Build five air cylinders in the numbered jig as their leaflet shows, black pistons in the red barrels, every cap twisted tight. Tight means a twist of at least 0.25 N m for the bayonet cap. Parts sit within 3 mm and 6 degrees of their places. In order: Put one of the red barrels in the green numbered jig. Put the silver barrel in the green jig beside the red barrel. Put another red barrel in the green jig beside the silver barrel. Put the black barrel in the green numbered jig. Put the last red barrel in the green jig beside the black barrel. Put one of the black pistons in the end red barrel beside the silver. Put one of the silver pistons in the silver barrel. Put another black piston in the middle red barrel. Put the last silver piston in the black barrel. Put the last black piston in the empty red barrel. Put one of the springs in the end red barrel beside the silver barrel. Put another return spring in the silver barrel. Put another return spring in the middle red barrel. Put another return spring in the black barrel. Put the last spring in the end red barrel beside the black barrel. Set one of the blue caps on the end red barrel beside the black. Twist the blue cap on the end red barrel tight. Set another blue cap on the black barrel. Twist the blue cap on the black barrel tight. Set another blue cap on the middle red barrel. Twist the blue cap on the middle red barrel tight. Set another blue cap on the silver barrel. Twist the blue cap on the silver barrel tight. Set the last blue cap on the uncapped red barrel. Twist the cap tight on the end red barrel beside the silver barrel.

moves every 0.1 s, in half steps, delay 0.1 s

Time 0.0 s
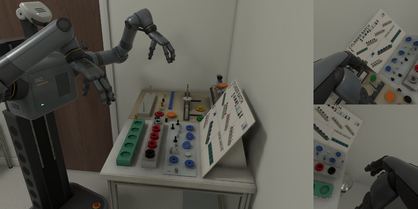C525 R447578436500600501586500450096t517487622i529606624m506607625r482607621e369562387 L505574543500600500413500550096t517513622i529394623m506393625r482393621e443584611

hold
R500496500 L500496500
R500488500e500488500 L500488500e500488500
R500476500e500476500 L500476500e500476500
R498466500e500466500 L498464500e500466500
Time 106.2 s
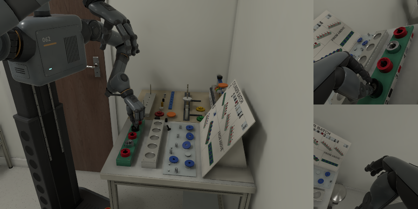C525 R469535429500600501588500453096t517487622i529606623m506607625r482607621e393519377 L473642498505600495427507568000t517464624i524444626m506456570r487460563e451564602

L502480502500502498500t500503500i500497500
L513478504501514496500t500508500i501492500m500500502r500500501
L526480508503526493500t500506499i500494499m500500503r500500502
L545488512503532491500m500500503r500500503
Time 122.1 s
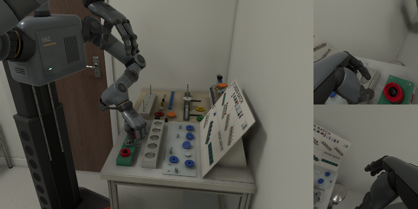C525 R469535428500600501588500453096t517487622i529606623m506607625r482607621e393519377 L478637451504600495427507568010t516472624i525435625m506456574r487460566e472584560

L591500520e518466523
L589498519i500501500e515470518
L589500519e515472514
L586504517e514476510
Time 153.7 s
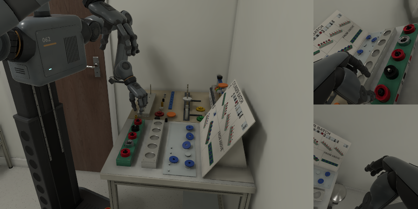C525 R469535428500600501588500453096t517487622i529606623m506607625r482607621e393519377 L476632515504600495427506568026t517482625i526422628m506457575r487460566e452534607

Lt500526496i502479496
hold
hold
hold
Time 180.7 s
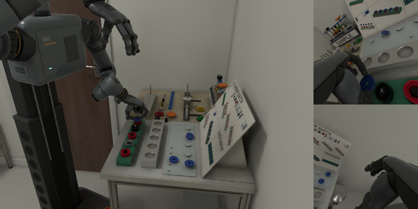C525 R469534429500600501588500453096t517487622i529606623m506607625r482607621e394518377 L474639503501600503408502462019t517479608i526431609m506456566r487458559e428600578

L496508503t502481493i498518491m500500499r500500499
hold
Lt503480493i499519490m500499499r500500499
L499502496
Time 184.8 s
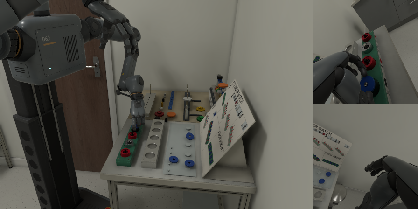C525 R469534430500600500588500453096t517487622i529606623m506607625r482607621e394518377 L473647496500600500483500598021t518482608i526434608m506455564r486457556e464554596

L502494486t500502499i500497500
R502500498 L501494492t500501499i500497500
L499494494t500504504i501492501m500500502r500501502
L502486498500500500500t499504505i501491501m500501505r500501505
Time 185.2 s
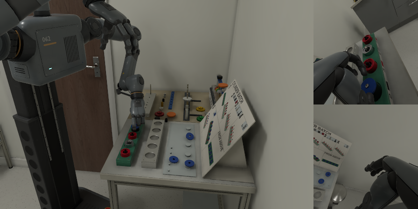C525 R469534429500600501588500453096t517487622i529606623m506607625r482607621e394518377 L473646494500600499484501599026t519486608i526431608m506455564r486457556e465553596

L502476498t499504504m500502507r500501505
L503466495t498500500m500501507r500501505
L510462488t499497497m500500506r500501505
L527470467502496500500t500496496r500501504
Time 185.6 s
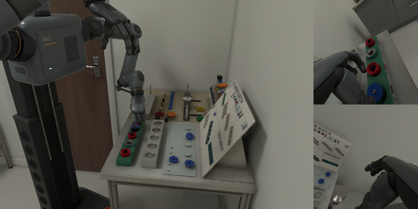C525 R470534429500600501588500453096t517487622i529606623m506607625r482607621e394518377 L474639493500600499484501599033t517489612i527423609m506457572r487458563e465550597

L547482443502490502500r500501503e540514459
R502502498 L562492426505486503500m500500501e550526439
L571498419505484503500e549534429
L572500413505482503500e546536423
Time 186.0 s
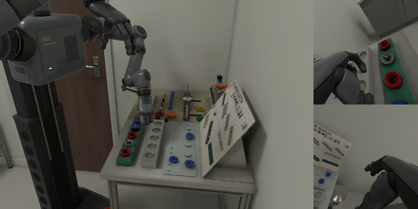C525 R470534429500600500588500453096t517487622i529606623m506607625r482607621e394518377 L485636481498600502476498597030t517486609i527422609m506456574r487460566e473552588

R498500498 L571500415504482501500e541532418
L571498417504482501500
L573500417504482501500
L573504417504482501500
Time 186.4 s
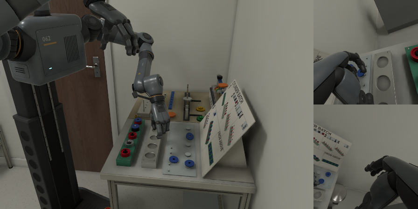C525 R470534429500600500588500453096t517487622i529606623m506607625r482607621e394518377 L499636464495600505464494593030t517486609i527422609m506456575r487460566e482558570

L570514421502482502500
L554536438502484502500
L536554459502486502500
L521556478502490500500
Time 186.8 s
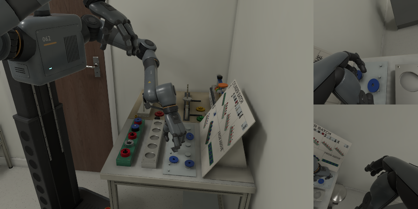C525 R470535429500600501588500453096t517487622i529606623m506607625r482607621e394518377 L514642446491599508452489587030t517486609i527422609m506456575r487460566e486564550

L512546490502492498500
L506526497
L502510500
hold
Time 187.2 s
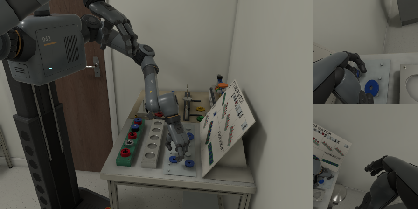C525 R470534429500600501588500453096t517487622i529606623m506607625r482607621e394518377 L517649444491599508448488584030t517486609i527422609m506456575r487460566e484569543

hold
L501512504500500502500e502498498
L503524506501498504500e499502494
L503526504
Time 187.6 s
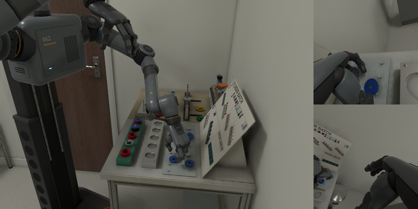C525 R469535429500600501588500453096t517487622i529606623m506607625r482607621e394518377 L517651444491599509448488584030t517486609i527422609m506456575r487460566e484569542

L501522504
L499516504
L498512502
hold
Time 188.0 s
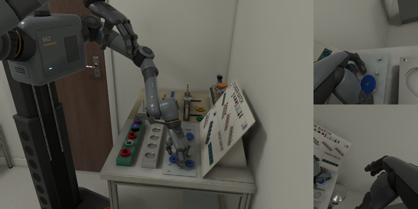C525 R470535429500600501588500453096t517487622i529606623m506607625r482607621e394518377 L517656445490599509447487584030t517486609i527422609m506456575r487460566e483571541

hold
L500500500
hold
L500500500t500498499i500502500
Lt500495499i500505500
hold
Lt500495500i500505501
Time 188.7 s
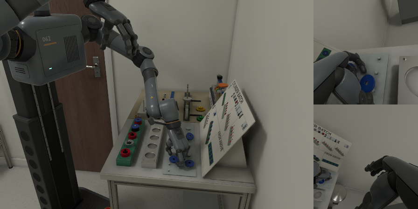C525 R470535429500600501588500453096t517487622i529606623m506607625r482607621e394518377 L517656445490599509447487584027t517484608i527424609m506456575r487460566e483571541

Li500504500
Lt500497500i500505500
Lt500498500i500505500
Lt500499499i500503499
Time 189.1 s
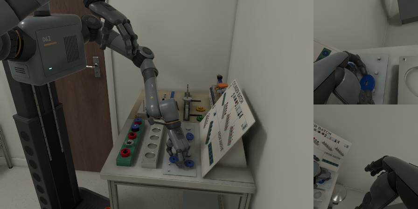C525 R470535429500600501588500453096t517487622i529606623m506607625r482607621e394518377 L517656445490599509447487584020t517479608i526429609m506456575r487460566e483571541

Lt500498499i500504498m500500498r500500499
Lt500495498i499506497m500500497r500500497
Lt500494499
L500490500t501494498i500508497m500500498r500500497
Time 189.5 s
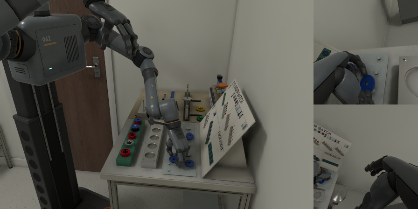C525 R470535429500600501588500453096t517487622i529606623m506607625r482607621e394518377 L517656445490599509447487584019t517479608i526430609m506456573r487460565e483571541

L502476500t501493498m500500498
L502462500t501492498i499509497m500500498
L502452500500498500500
L498440500500486498500t501491497i499510496m500500499r500499499
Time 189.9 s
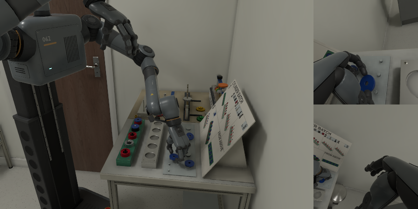C525 R470535429500600501588500453096t517487622i529606623m506607625r482607621e394518377 L517652445490599509447487584019t517479608i526430609m506456570r487460562e484569543

L495434505499472496500
L477440520499468496500t502490497i499511496m500500499r500499499e502488536
L460456537501466496500
L448476550501466496500t502488496i499512495m500500498r500500499
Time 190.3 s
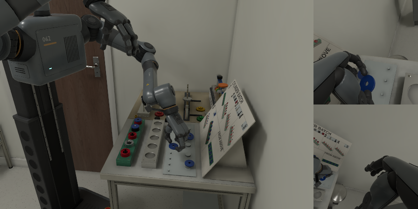C525 R470535429500600501588501453096t517487622i529606623m506607625r482607621e394518377 L515638447491599506434489574019t517479608i526430609m506456569r487459562e485566549

L441492557499466496500
L439502557500466498500t502487496i499513494r500500499
L439504557502466498500e478518540
L437502557501466496500t502486495i499514493r500500499e478518536
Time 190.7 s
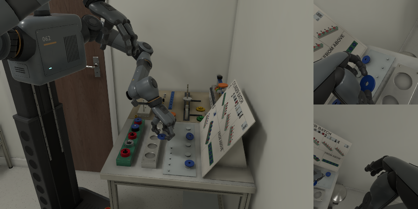C525 R469535429500600501588500453096t517487622i529606623m506607625r482607621e394518376 L503635458492600503416492554019t517479608i526430610m506456567r487459561e481569560

L437502557501466496500e475520535
L437502557501466496500t503484495i499515493m500499499r500500499e474522529
L437502557501466496500e472524525
L437504557502466498500t503483494i499517492m500500498r500499499e470526523
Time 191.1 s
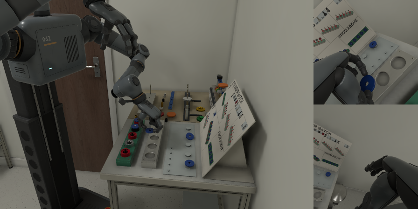C525 R470535429500600501588500453096t517487622i529606623m506607625r482607621e394518377 L490635471496600501405495531019t517479608i526430609m506456567r487459560e476573568

L438506555502466498500e469528520
L443514548501466496500t503482493m500500499r500499499e469532511
L454520540501466496500t503481493i499518491r500500499e470534501
L468526528502466498500e472536491
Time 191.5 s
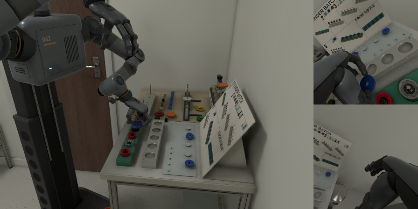C525 R470535429500600501588500453096t517487622i529606623m506607625r482607621e394518377 L478635481498600500400498508019t517479609i526431610m506456565r487458559e469579573

L482528515502468498500t503480492i499519490m500500499r500500499e475536482
L491520506502480498500e485522484
hold
hold
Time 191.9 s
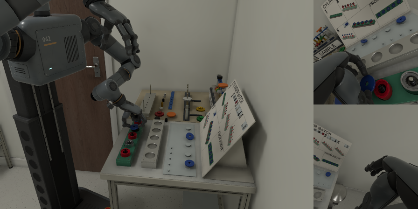C525 R469534429500600501588500453096t517487622i529606623m506607625r482607621e394518377 L472640486501600500401501483020t517479608i526431609m506456564r486458557e464586571

hold
L493508481497500505500
L486516466493500509500
L490516475
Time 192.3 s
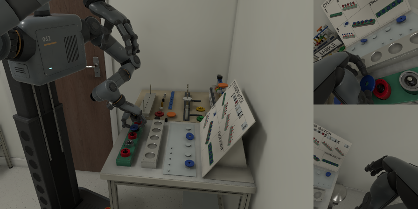C525 R470535429500600500588500453096t517487622i529606623m506607625r482607621e394518377 L472641485499600499401499483019t517479608i526431609m506456564r486457557e464587570

L497514492
L500514500
L500512500
L500510500
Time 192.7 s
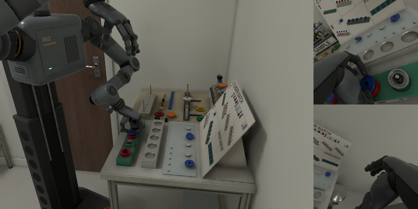C525 R469535429500600501588500453096t517487622i529606623m506607625r482607621e394518377 L470645481497600498402496483019t517479608i526431609m506456564r486458557e463589567

L500510500
hold
L500504500
hold
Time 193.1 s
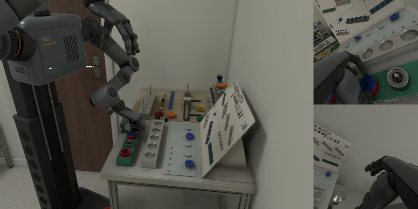C525 R469534429500600501588500453096t517487622i529606623m506607625r482607621e394518377 L470646481497600497402496483019t516479608i526431609m506456564r486458557e462589567

hold
L500508500503508495500
L502512500505518493500t504479492i498520490m500499499r500500499
L504516499503536495500e523472514
L508518497502556498500e534452531
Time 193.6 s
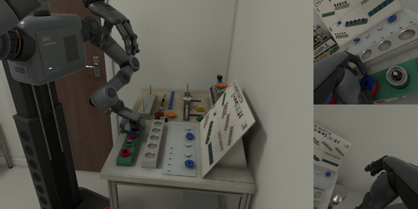C525 R469534429500600501588500453096t517487622i529606623m506607625r482607621e394518377 L470646481500600499401499489020t516479608i526430609m506455564r486457557e463588567

L511520496502572500500e535440539
L515520493502580502500t504480494e531434541
L514520489502582500500e528434536
L514522487500582500500e525436526
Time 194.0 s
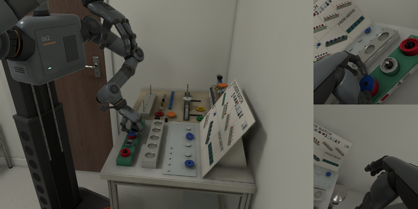C525 R469534430500600500588500453096t517487622i529606623m506607625r482607621e394518377 L470647481500600499405501531020t515479607i526431609m506455563r486458556e470575576

L513522484500582500500e523442516
L511522482500580500500e523450504
L507522479500576500500e525458492
L507522479500570498500e527464479
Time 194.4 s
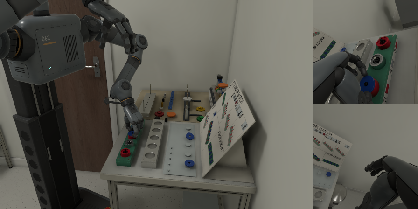C525 R468534431500600500589500454096t517487622i529606623m506607625r482607621e394518377 L471647480499600499446500584021t516481607i526432609m506455563r486458556e476560580

R508504487 L505522479498564498500e528468471
L505522479498560500500
L503522481498552500500
L503520479498540500500
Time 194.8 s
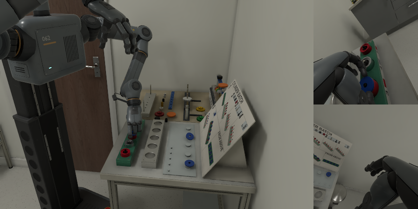C525 R469534431500600500589500453096t517487622i529606623m506607625r482607621e394518377 L470647480500600500491500600022t519483608i526434608m506455563r486458556e482549576

L503520481498524500500
hold
R508504488
hold
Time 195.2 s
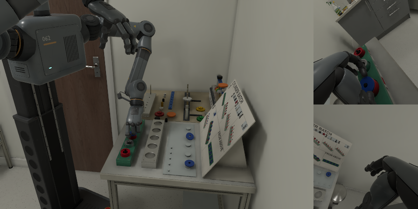C525 R469534430500600500588500453096t517487622i529606623m506607625r482607621e394518376 L470647480500600500509500600022t520483608i526434608m506455563r486458556e485544572

Lt499481495i499512495
L503510481t500493499i500504499
L501498482t500501500i500499500
R504504489 L501494482t500502500
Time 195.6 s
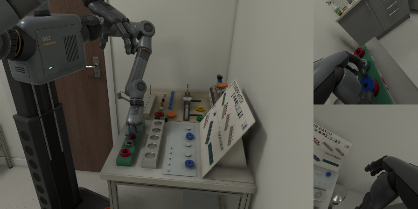C525 R469534430500600500588500453096t517487622i529606623m506607625r482607621e394518377 L470647479500600500509500600022t521483609i526434608m506455563r486458556e486544571

L502494486t499502499i500497500
L500494490t499501500i500497500
R500500500 L501494494t498503504i501492500m500501502r500501502
L502488498t496503505i501491501m500501505r500501505
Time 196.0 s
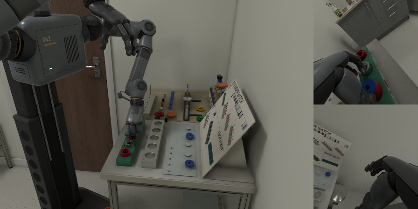C525 R469534429500600501588500453096t517487622i529606623m506607625r482607621e394518377 L470645477499600499510501599028t522488609i526432608m506455563r486458556e486543571

L502478500t495502504m500500506r500501505
R502502500 L504468497t496500501i500496501m500500506r500501506
L511462492500498500500t499497497m500500506r500501505
L531470478500490500500t500496495m500501505r500501504
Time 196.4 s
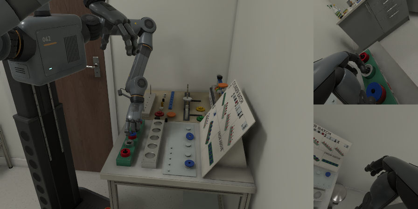C525 R470535429500600501588501453096t517487622i529606623m506607625r482607621e394518377 L471641477500600499510501599035t517491614i527423609m506455570r487459562e486539572

L555484464500482502500t501496496
L573494451500474502500t500498497r500500501
L584498443500466500500r500500501
R500500498 L586500443500464498500e515514455
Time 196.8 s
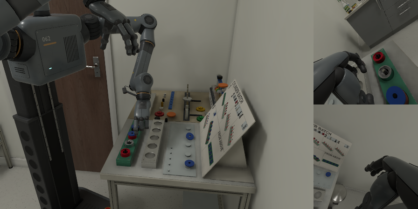C525 R470534429500600500588500453096t517487622i529606623m506607625r482607621e394518377 L482636470499600499497501600030t517486609i527422609m506457574r487460566e488536567

R498500498 L584500443500464498500e514514451
L584498443500464500500e512520449
L584500443500464500500e509522448
L586500443500464498500
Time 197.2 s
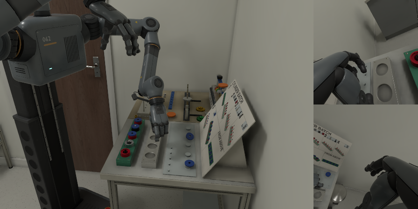C525 R470535429500600501588500453096t517487622i529606623m506607625r482607621e394518377 L501636457499600499470500596030t517486608i527422609m506457574r487460567e491539556

L586502445500464498500
L586504445500464498500
L582510445500464498500e498524429
L564528457500468498500
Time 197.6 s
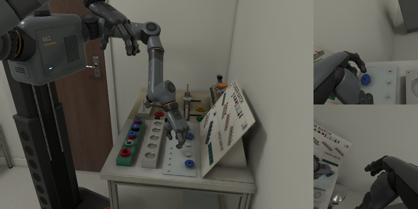C525 R470535429500600500588500453096t517487622i529606623m506607625r482607621e394518377 L517637446499600499449500586030t517486608i527422609m506457574r487460567e492543543

L546544470500472498500
L528550483500478498500
L517542491500484498500
L508526499
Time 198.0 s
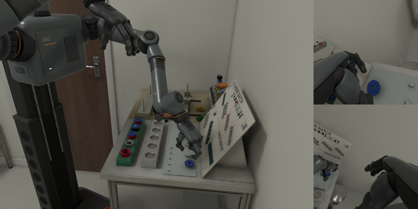C525 R470535429500600501588500453096t517487622i529606623m506607625r482607621e394518377 L530644437499600499430500571030t517486608i527422609m506457575r487460567e490552531

L500510502500496500500
L498502500
hold
L500502500
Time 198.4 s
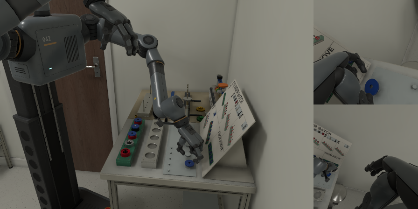C525 R470535429500600501588500453096t517487622i529606623m506607625r482607621e394518377 L531648437499600499426500568030t517486608i527422609m506457575r487460567e489555529

L504514501
L509526503500502498500
L507526503
L502522500
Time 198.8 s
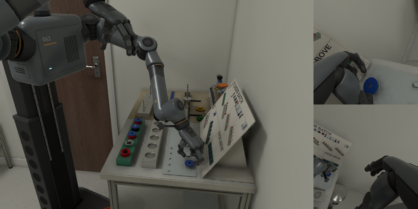C525 R470535429500600501588500453096t517487622i529606623m506607625r482607621e394518377 L532652437500600499427501568030t517486608i527422609m506457575r487460567e488557528

L500516498
L500512500
hold
L500502502
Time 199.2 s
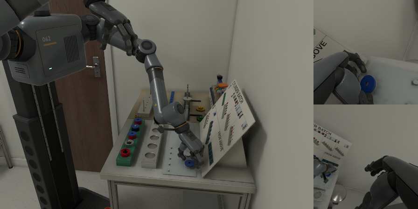C525 R470535429500600501588500453096t517487622i529606623m506607625r482607621e394518377 L533655437500600499427501568030t517486608i527422609m506457575r487460567e487560527

hold
hold
Lt500497500i500503500
Lt500495500i499505500
hold
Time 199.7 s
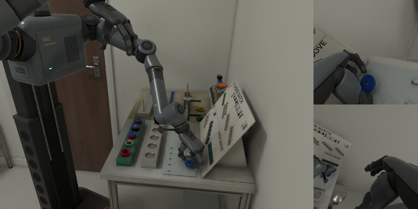C525 R470535429500600501588500453096t517487622i529606623m506607625r482607621e394518377 L533655437500600499427501568028t517484608i527424609m506457575r487460567e487560527

Lt500496500i499505500
Lt500497500i499505500
Lt500497500i499505500
Lt500499500i500501500
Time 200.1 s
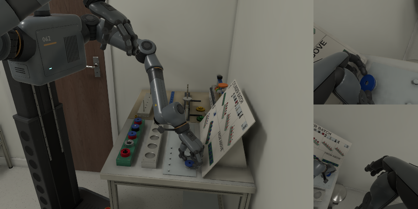C525 R470535429500600501588500453096t517487622i529606623m506607625r482607621e394518377 L533655437500600499427501568020t517480608i526430609m506457575r487460567e487560527

Lt501498499i500503499m500500499r500500499
Li500503498m500500498r500500498
Lt501496498i500505498
L500498500t500496499m500500498r500499498
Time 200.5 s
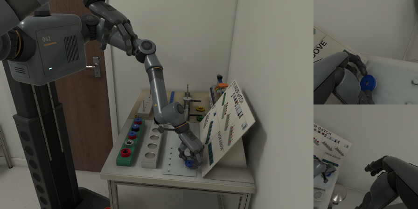C525 R470535429500600501588500453096t517487622i529606623m506607625r482607621e394518377 L533655437500600499427501568019t518479608i526431609m506456573r487460565e487560527

L500488500i500506499
L500476500t500496499i500506498
L498462500t500495499i499507498m500500499r500500499e514466508
L498450500500496500500t500494498i499508497m500500498r500500498
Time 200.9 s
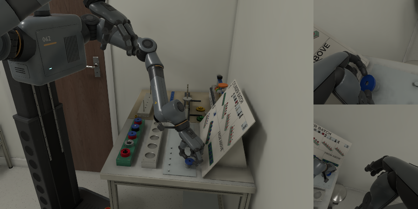C525 R470535429500600501588500453096t517487622i529606623m506607625r482607621e394518377 L532651437500600499427501568019t517479608i526431609m506456572r487459564e487558528

L494434503500484500500t501493498
L483428509502472502500t501492497i499509496
L457446522502468502500
L433470534500466500500t501491497i499510496m500500499r500500499e506484537
